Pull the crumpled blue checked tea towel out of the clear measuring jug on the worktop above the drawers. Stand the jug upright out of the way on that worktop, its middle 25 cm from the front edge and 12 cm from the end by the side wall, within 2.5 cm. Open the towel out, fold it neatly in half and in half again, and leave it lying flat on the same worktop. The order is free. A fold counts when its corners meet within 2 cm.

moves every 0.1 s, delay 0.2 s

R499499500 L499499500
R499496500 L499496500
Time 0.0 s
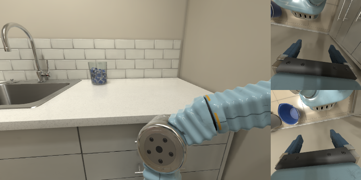C517 R584566196500600500491500600094e530543150 L579563281500600500491500600094e512543300

R499490500e500492500 L499490500e500492500
R499482500e500483500 L499482500e500483500
R499475499e500477500 L499475500e500477500
R499471499e503477501 L499471499e504477500
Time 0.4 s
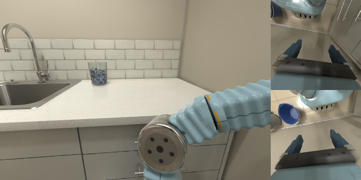C517 R584565196500600500491500600094e530543150 L579562281500600500491500600094e513543300

R500473500e502478501 L500473499e503478500
R500477500e501478500 L500476500e501478500
R500478500e500478500 L499477500e500478500
R499477500e500478500 L499477500e500478500
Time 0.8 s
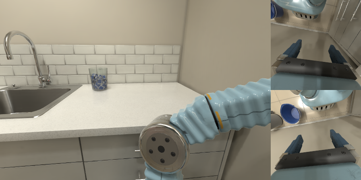C517 R585564196500600500491500600094e531543150 L579561281500600500491500600094e513543300

R499477500e500478500 L499477500e500478500
R499477500e500478500 L499477500e500478500
R499480500e498478499 L499480499e498478500
R499487500e497482498 L499487499e496482500
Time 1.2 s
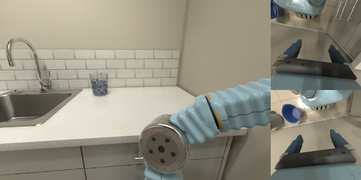C517 R584564196500600500491500600094e531543150 L579561281500600500491500600094e513543300

L499495500
hold
hold
hold
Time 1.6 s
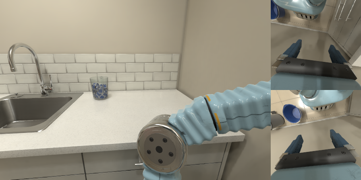C517 R584566196500600500491500600094e530543150 L579563281500600500491500600094e512543300

hold
L497493503501501497476
L495487508501501494500
L492478516503502490500
L490470523504503486500
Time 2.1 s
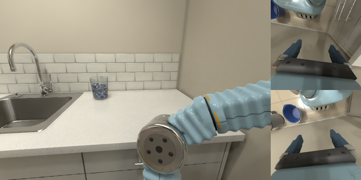C517 R584566196500600500491500600094e530543150 L579561282502600501492500600085e510543300

L488464527506504484500
L487462528508504483500
L487461530511503484500
L486460530513502485500
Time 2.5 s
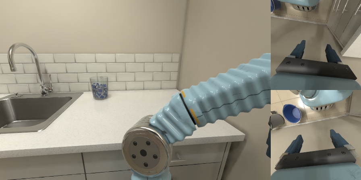C517 R584566196500600500491500600094e530543150 L575550291521598506496495600070e501544299

L486461530515501486500
L486461530516501487500
L486463529516500490500
L487465526515500491500
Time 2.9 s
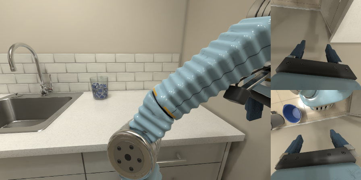C517 R585566196500600500491500600094e530543150 L570534303541589521496478598070e496544298

L491474519512500494500
L493481513509499496500
L497490507505499498500
hold
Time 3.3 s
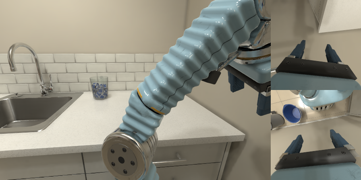C517 R585566196500600500491500600094e530543150 L566522313551578536494461592070e495544297

hold
hold
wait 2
L499498499
L498497499
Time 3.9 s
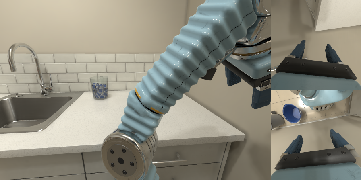C517 R585566196500600500491500600094e530543150 L565521314551576539492459591070e495544297

hold
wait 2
L500499500
L500500503
L501502509500499501500
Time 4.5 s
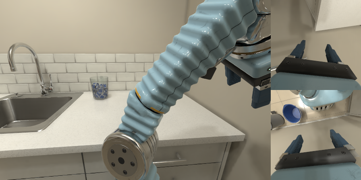C517 R585566196500600500491500600094e530543150 L565521314551576539492459591070e495544297

L502504517501497502500e500499495
L503506525501496503500e500498492
L501507532501495503500e500498492
L498509540501494504500e500498492
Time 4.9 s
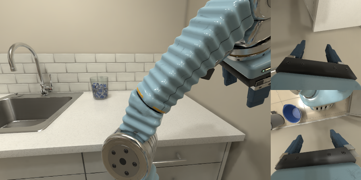C517 R585566196500600500491500600094e530543150 L566523320548578541491458590070e495544295

L493511546502492504500e500497490
L487512552502491504500e501497488
L479512557503490504500e502497486
L470512560504489504500e503497485
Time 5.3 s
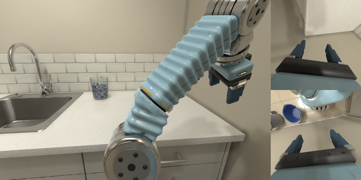C517 R585566196500600500491500600094e530543150 L564528338539579547484456588070e495543292

L460510559505488504500e504497483
L450508557506486504500e506496482
L440505553507485505500e508496482
L432502546508485505500e510496482
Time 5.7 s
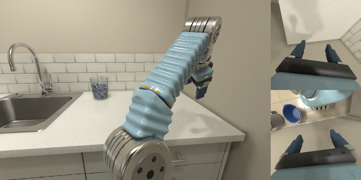C517 R585566196500600500491500600094e530543150 L550533363526578556473450582070e497542285

L426498538509485506500e512496482
L422493528509484507500e514497483
L421490519510484508500e515497484
L424487510510485508500e515498485
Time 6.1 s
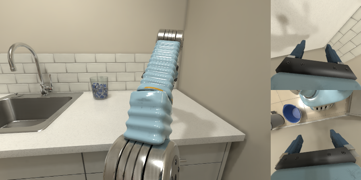C517 R585566196500600500491500600094e530543150 L522533379507573568461439569070e502540279

L429485502509486508500e516498487
L438484495508487508500e515498490
L446485492507489508500e514499491
L457486490506491507500e512499493
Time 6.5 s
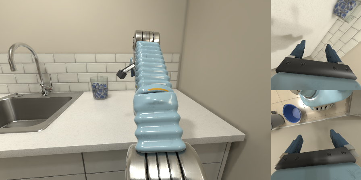C517 R585566196500600500491500600094e530543150 L493528381486564576457427554070e507540274

L467488491504493505500e509499495
L479492493503495503500e506500497
L490496496e503500499
hold
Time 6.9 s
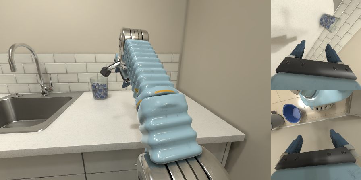C517 R585566196500600500491500600094e530543150 L480524378474558577457421545070e511539272

L499498500
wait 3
L498499500
L495499502501501500500
L490500505502503499500
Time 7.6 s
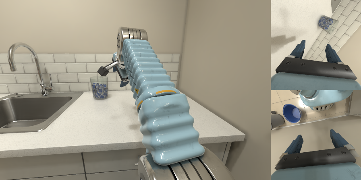C517 R585566196500600500491500600094e530543150 L479523378474557578457421544070e511539272

L486501508502505498500
L481502510503507498500
L477502513505507498500
L473504516506508497500e481502507
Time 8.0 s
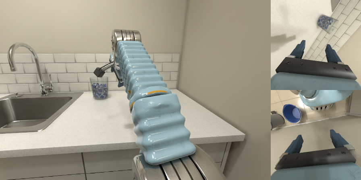C517 R585566196500600500491500600094e530543150 L475524380478556580458421544070e506540273

L470506519507508498500e480502510
L466507522508507499500e478504512
L464509525508506499500e476505514
L462511527509505500500e477506517
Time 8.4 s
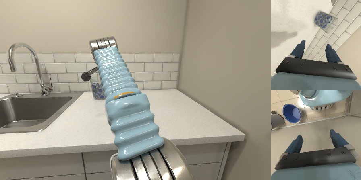C517 R585566196500600500491500600094e530543150 L464527387489550586461418542070e498541277

L461513527509504502500e478507518
R500499499 L461515527509503503500e480508519
L462515527509501504500e483508520
L462516527508499506500e486508521
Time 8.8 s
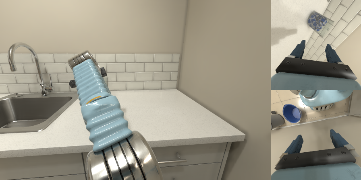C517 R585566196500600500491500600094e530543150 L449532398496540592464414535070e489544285

L464516526507497507500e489508521
L466515523507496508500e491507520
L470513520506495508500e494506518
L473511517505495508500e497506518
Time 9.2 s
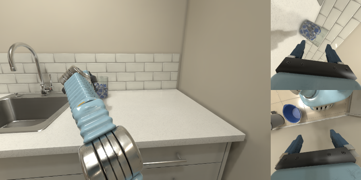C517 R585566196500600500491500600094e530543150 L434539409492529595471408526070e484547293

L476509515504495508500e499505517
L479507512503495508500e500505515
L483505509502495508500e501504512
L487503506501495506500e502503509
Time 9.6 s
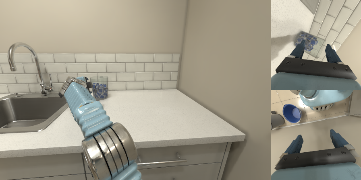C517 R585566196500600500491500600094e530543150 L424544417484522596480404518070e482550300

L490501504501496505500e502502507
L493500502e501501505
L497499501501499502500
L499498500
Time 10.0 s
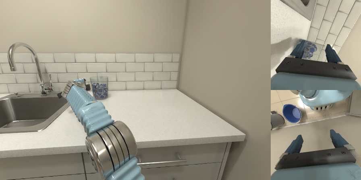C517 R585566196500600500491500600094e530543150 L419546419477519596487402516070e482551303

hold
hold
hold
hold
L501498498
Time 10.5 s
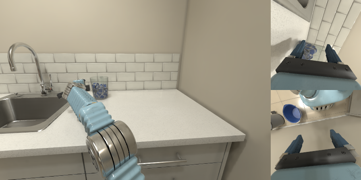C517 R585566196500600500491500600094e530543150 L418546420476518596488402515070e482551303

hold
hold
hold
L500499504501500500500
L499501509502500501500
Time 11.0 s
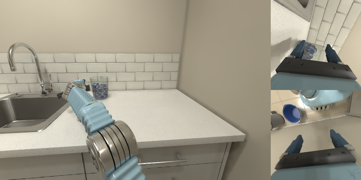C517 R585566196500600500491500600094e530543150 L419546419476518596488402515070e483550303

L498504518504500501500
L497506525506499501500
L497507530507499502500
L498507531507500502500
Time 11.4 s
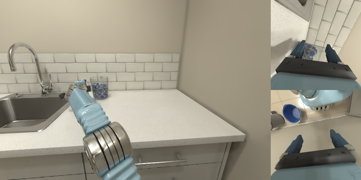C517 R585566196500600500491500600094e530543150 L418548426476513596489401510070e478554306

L503505527506501502500
L509503522504502501500
L516500516503503501500
L521499512502505500500
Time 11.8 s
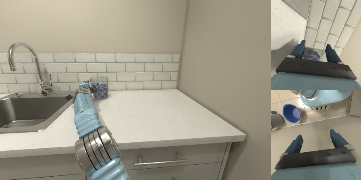C517 R585566196500600500491500600094e530543150 L419551438477505597491400503070e471561312

L526498510501506500500
L528498510500507500500
L530498509500507500500
L530498508500507500500
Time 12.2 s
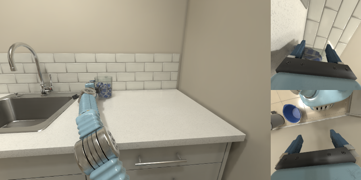C517 R585566195500600500491500600094e530543150 L429551443484503599492400502070e471562313

L529498507500507500500
L525498506500506500500
L519498504500505500500
L513498503
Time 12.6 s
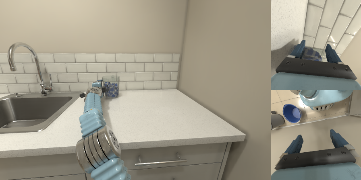C517 R585566195500600500491500600094e530543150 L440551446493504600492400503070e472561313

L507498501500502500500
hold
hold
hold
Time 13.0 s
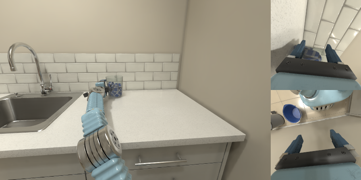C517 R585566195500600500491500600094e530543150 L444551447497504600492400504070e472561314

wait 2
Le506497502
L500499499e510496503
Le509496503
hold
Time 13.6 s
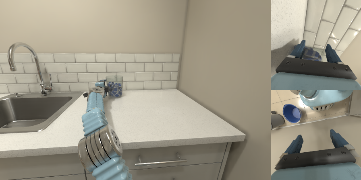C517 R585566195500600500491500600094e530543150 L444551447497504600492400504070e474560314

hold
hold
L504499501499501500500
L510499503497501499500
L519499505496503499500
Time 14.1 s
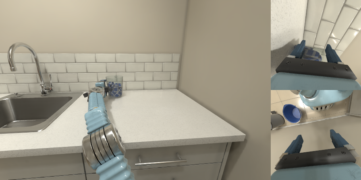C517 R585566195500600500491500600094e530543150 L444551447497504600492400504070e475560315

L526499507496505500500
L530499507497506500500
L533499506498506500500
L535498504499507500500
